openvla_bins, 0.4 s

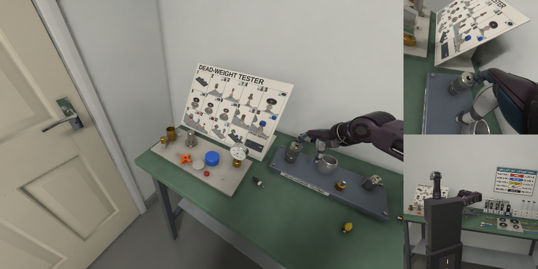R 362 59 574, 0 77 64, -22 -62 75, 70, tips 13 0 104, 20 87 104, 6 79 105, -8 34 55, -18 33 50. Base. Head -7 40. Camera 506, 0 -77 -64

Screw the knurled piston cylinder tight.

126 119 138 128 127 127 196 128 129 128 127 124 128 128 127 128 128 128 128 128 128 128 128 128 128 128 128
